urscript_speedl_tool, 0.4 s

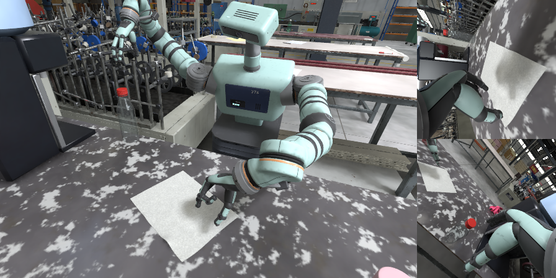R -279 160 805, 0 100 0, -36 0 -93, 81, tips 13 -10 103, 18 89 104, 3 90 105. L 8 388 325, -38 86 -33, 68 1 -73, 32, tips 13 -9 104, 13 -70 105, 5 -37 62. Camera 452, 1 52 85, 100 -2 0

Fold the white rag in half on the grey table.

speedl(in_tool([0.000, 0.001, 0.000, 0.00, 0.00, 0.00]), a=5) # right
rq_move(0) # right
set_thumb([0.000, 0.000, 0.000]) # right
set_index([0.000, 0.000, 0.000]) # right
set_middle([0.000, 0.000, 0.000]) # right
speedl(in_tool([0.067, 0.009, 0.116, 0.00, 0.01, 0.00]), a=5) # left
rq_move(160) # left
set_thumb([0.000, -0.006, 0.000]) # left
set_index([0.000, 0.006, 0.000]) # left
set_middle([0.000, 0.000, 0.000]) # left
